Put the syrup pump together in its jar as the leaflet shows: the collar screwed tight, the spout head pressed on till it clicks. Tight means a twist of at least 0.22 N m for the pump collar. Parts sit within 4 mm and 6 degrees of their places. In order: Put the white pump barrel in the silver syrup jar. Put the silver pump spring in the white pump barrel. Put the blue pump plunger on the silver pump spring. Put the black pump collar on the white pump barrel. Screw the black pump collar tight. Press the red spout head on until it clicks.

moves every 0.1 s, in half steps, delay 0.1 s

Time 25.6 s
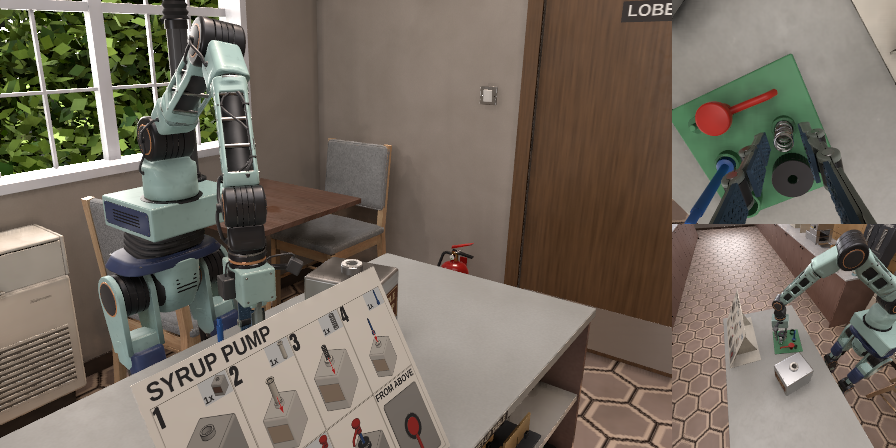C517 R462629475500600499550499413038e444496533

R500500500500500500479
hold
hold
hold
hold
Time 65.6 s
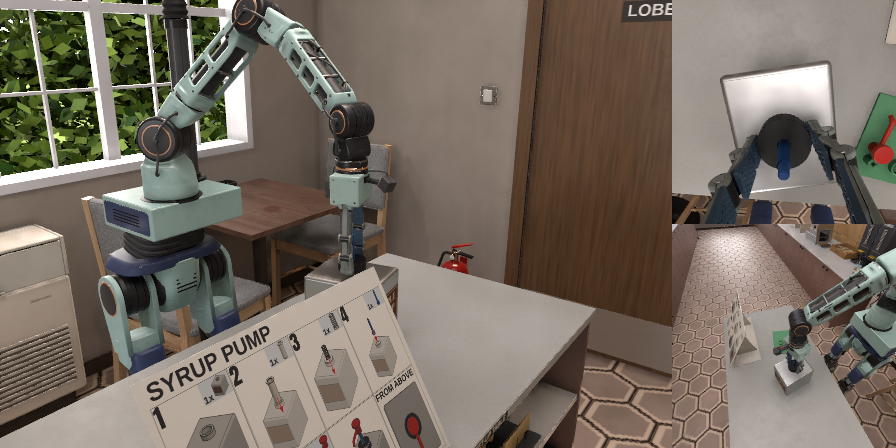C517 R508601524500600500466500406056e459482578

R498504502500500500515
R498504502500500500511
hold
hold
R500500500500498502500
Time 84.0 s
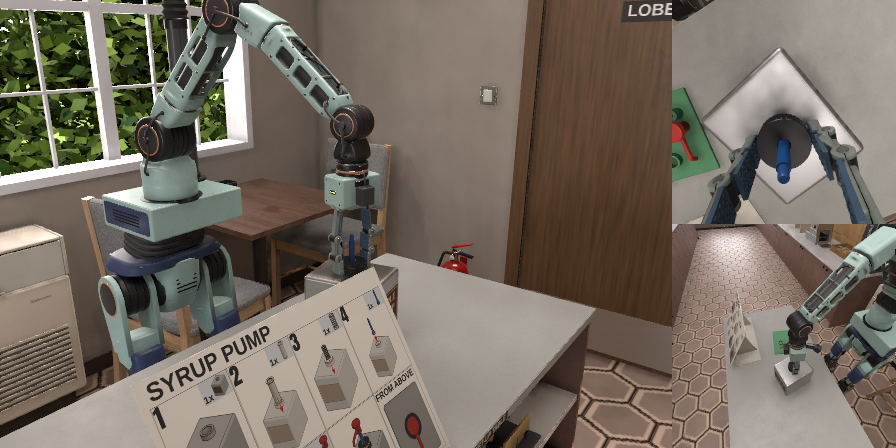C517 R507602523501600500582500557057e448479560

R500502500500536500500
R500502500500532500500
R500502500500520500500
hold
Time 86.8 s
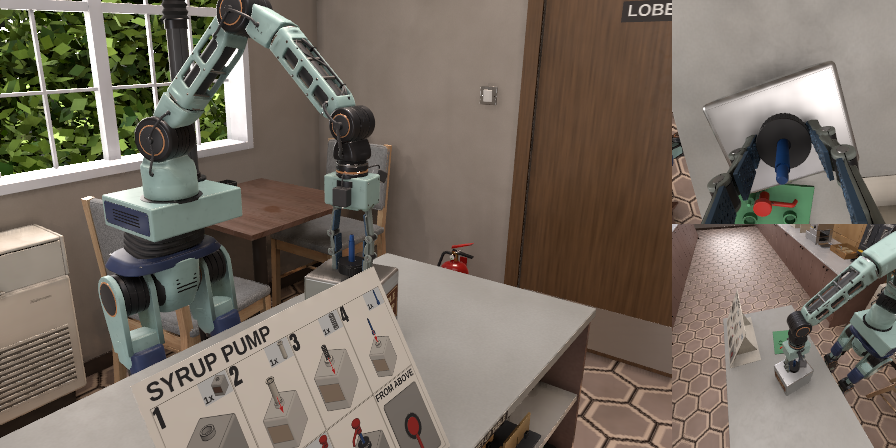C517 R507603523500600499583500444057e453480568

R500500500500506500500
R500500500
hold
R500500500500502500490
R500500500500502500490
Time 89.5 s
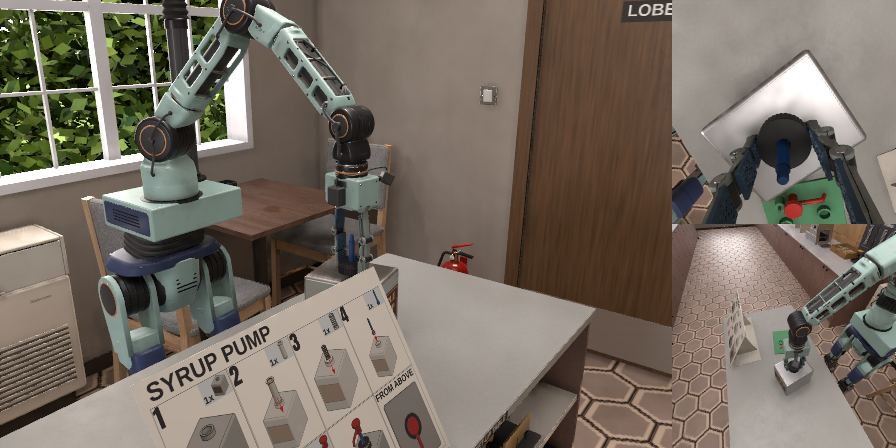C517 R507603523500600499566500425055e454480570

R500500500500506500515
R500500500500506500513
hold
hold
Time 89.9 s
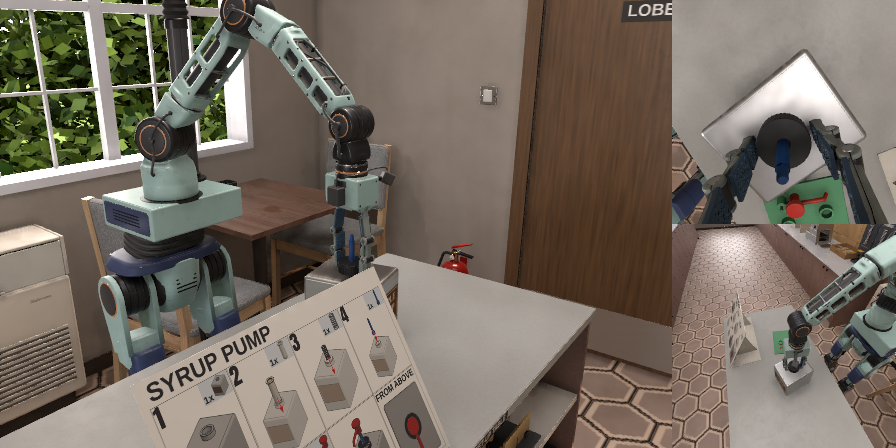C517 R507603523500600499565500424068e454480570

hold
hold
R500492500
R500484500
R500476500
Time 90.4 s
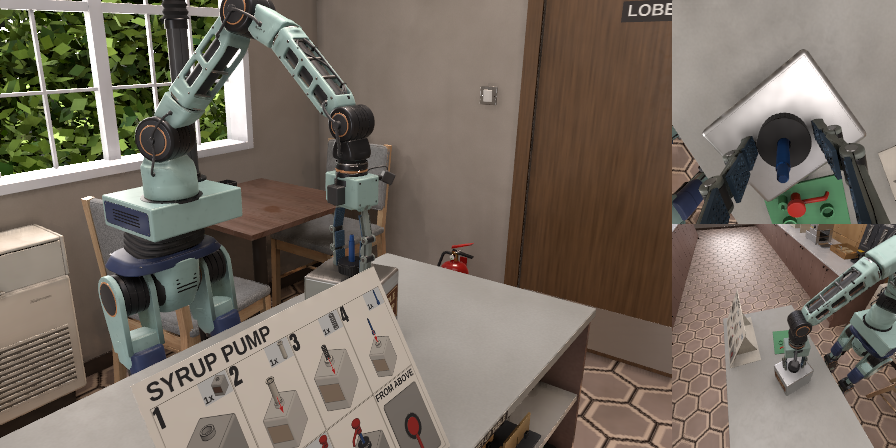C517 R507601523500600499564500423068e454480571

R500474500
R500472500
R500468500
R500460500
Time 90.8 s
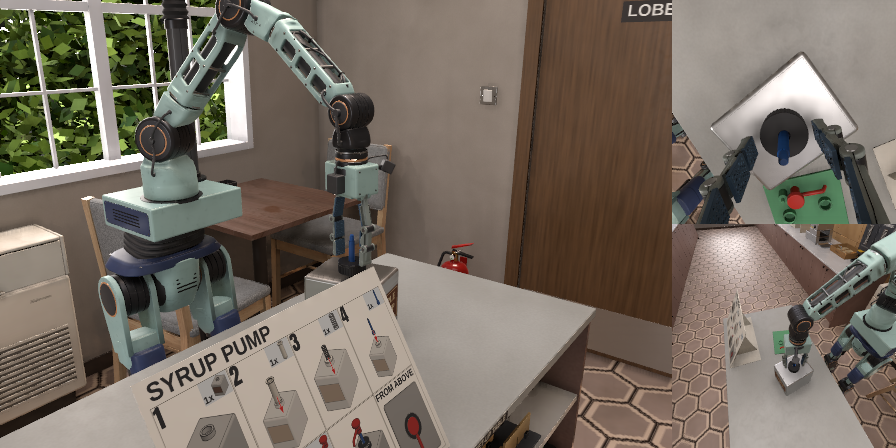C517 R507596523500600499564499423068e452478572

R498454498
R499448496
R497446496500498500500
R493456495500494500500
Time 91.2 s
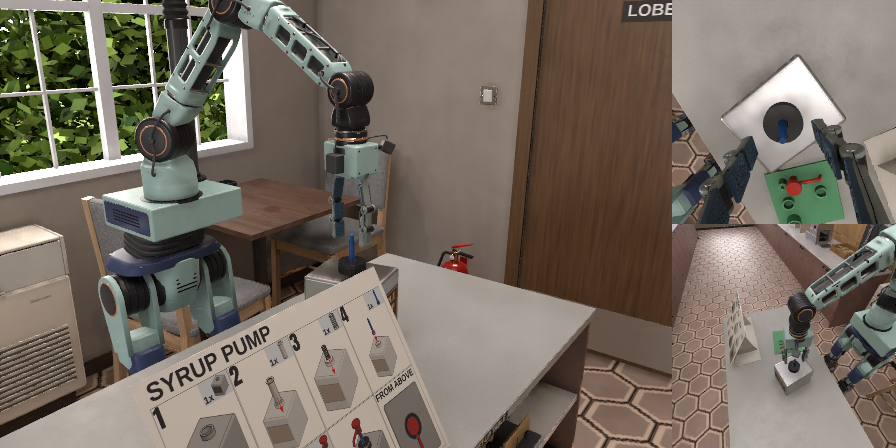C517 R507584523500600499564499424068e447474574

R491470493500488500500
R482488486500478502500
R472502480500470502503
R461510473500466500500
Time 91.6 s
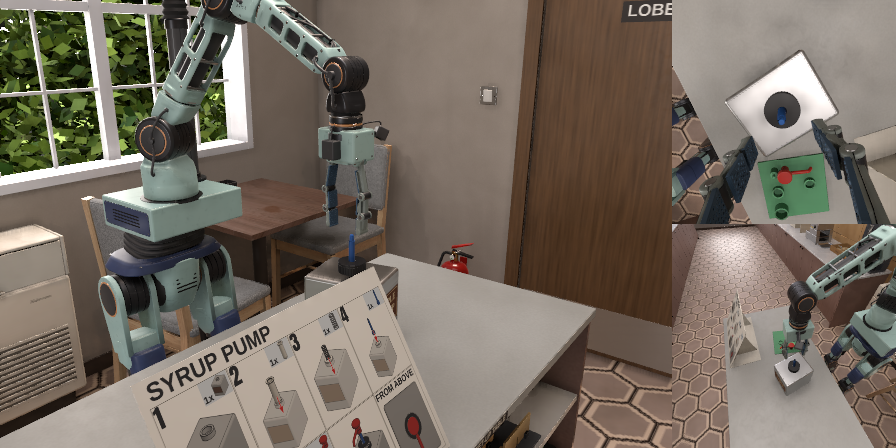C517 R504580521500600499573499432068e444472573

R452512466500464500496
R442514461500464500500
R440514460500464500492
R438518462500464500500
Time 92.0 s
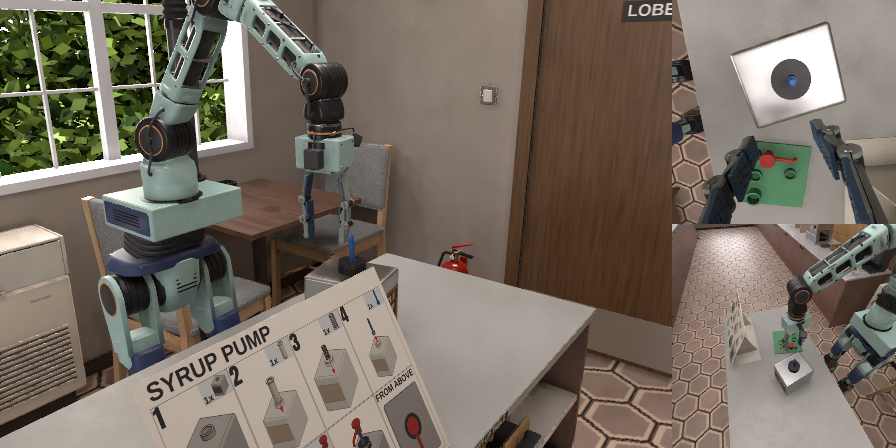C517 R491583512501600499590499457063e439471568

R442522464500464500500
R449524469500464500500
R453528472500462500497
R455532474500462502500
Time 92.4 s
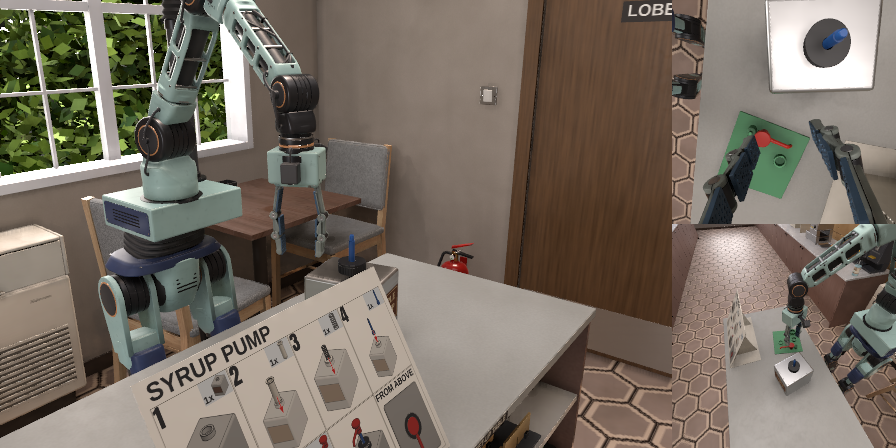C517 R481588505501600499598499480061e436470565

R457538476500462502500
R456544478500464500500
R458548479500464500496
R462548479500464500500
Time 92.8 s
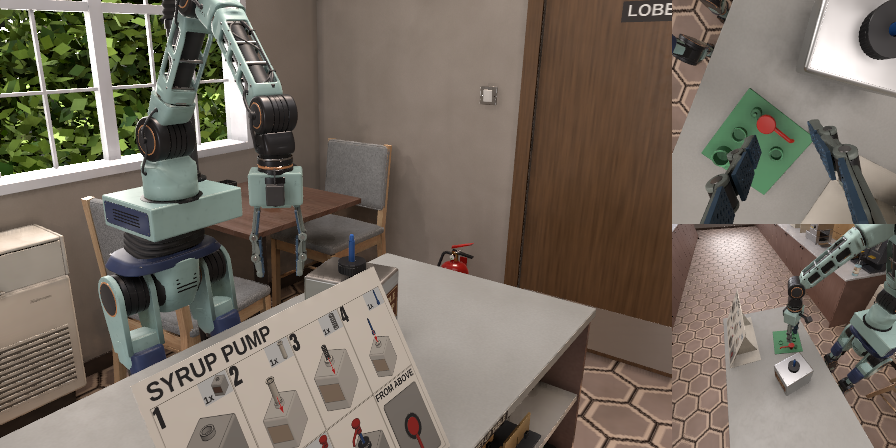C517 R471596500501600500600499508058e434472559

R468550482500464500500
R473552487500466500500
R479552491498466500500
R483550494498468500500
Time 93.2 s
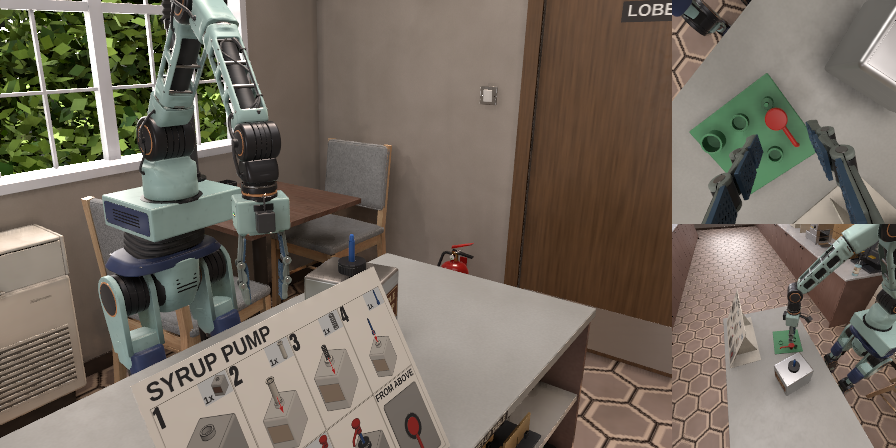C517 R465608496501600500594499535056e433475551

R486548496500470500503
R490550497500470500500
R494550499500474500500
R496546501500484500500
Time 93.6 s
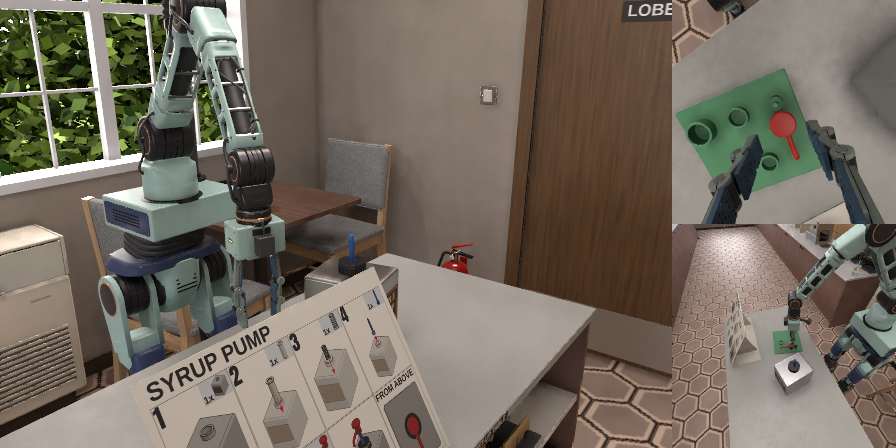C517 R462619495501600500583499555056e434479544

R496540501498492500503
R498536500498498500495
R500534498
R502530498
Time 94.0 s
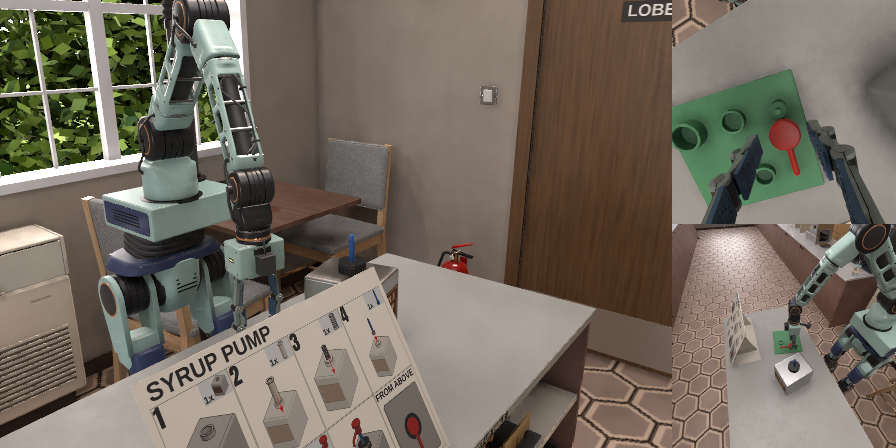C517 R462627496501600500580500560054e436484540

R500528500
R500522500
R500518498
R502510498
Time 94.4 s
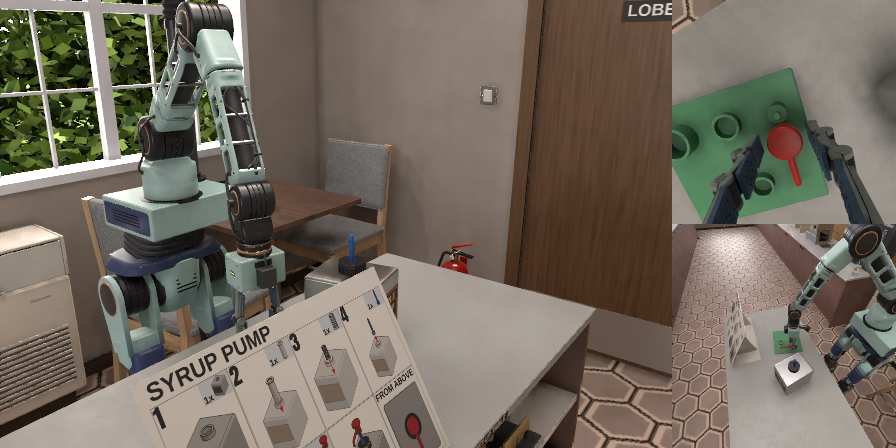C517 R462633495501600500580500560054e438488537

hold
hold
hold
R500500500500500500493
R500500500500500500476
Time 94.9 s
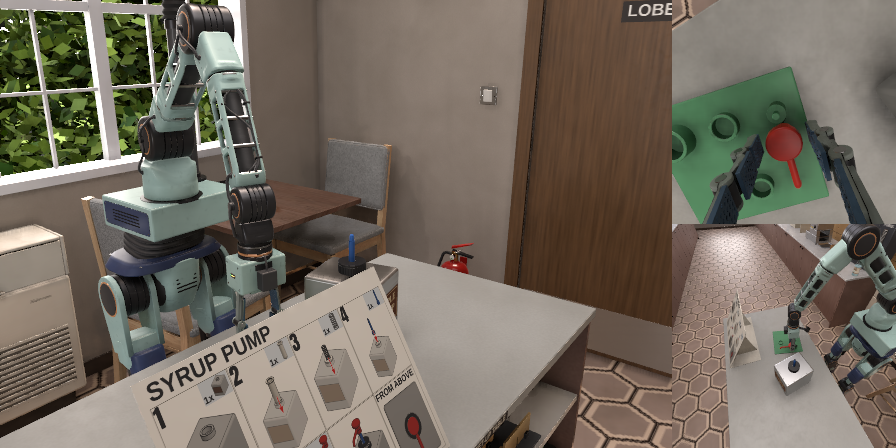C517 R462634495501600500580500560054e439489536

hold
hold
hold
hold
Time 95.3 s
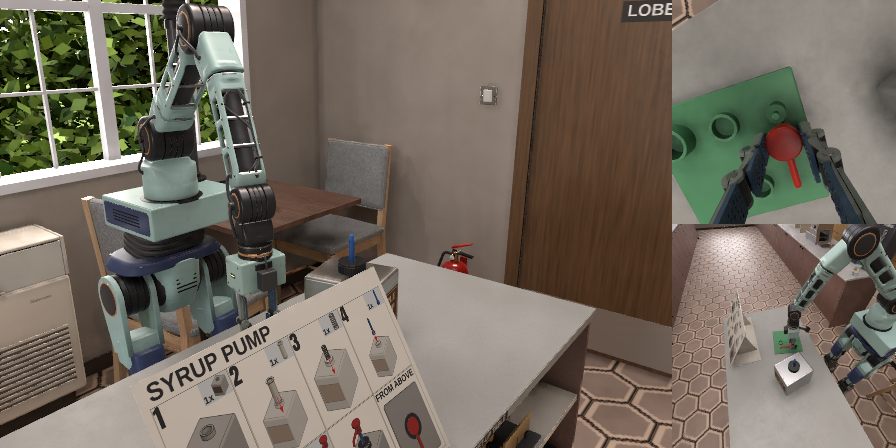C517 R462634495501600500580500560038e439489536

hold
R502494500500500500490
R502486500
R500476500
R500468498
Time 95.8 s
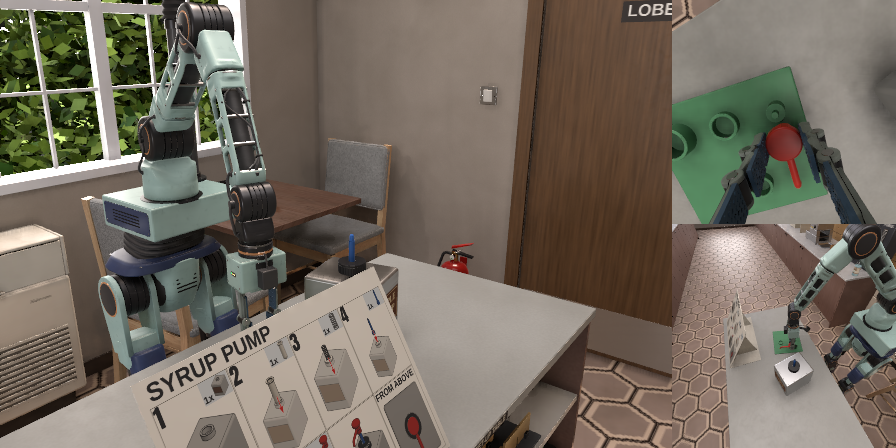C517 R462632495501600500580500560037e438488537

R500464498
R500460500
R500454502502496500500
R504446502502494500500
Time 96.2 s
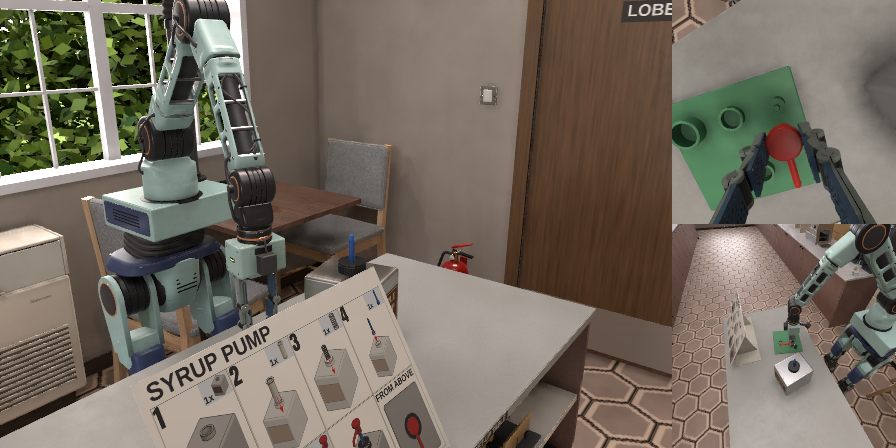C517 R462624495501600500580500560037e435482542

R507442505500490500500
R513440508500488500500
R517438512500488500500
R522434515500488500500
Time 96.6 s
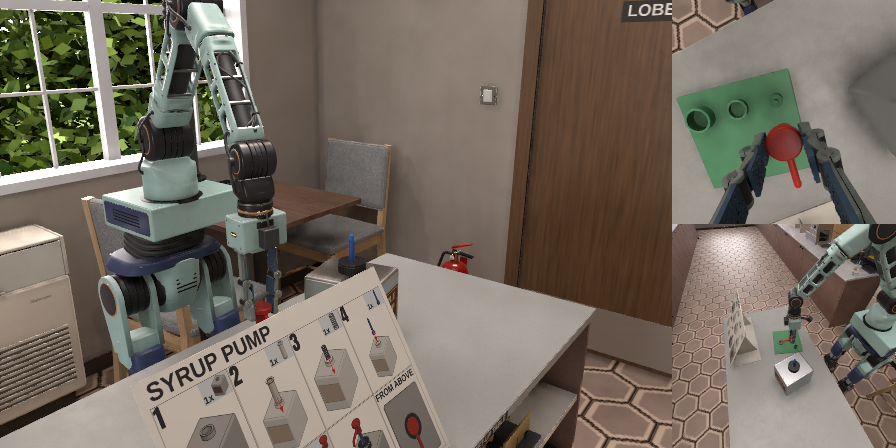C517 R464612496501600500576499565037e432477546

R524436517502488500500
R526438519502488500500
R530438520500486500500
R534438520500486500500
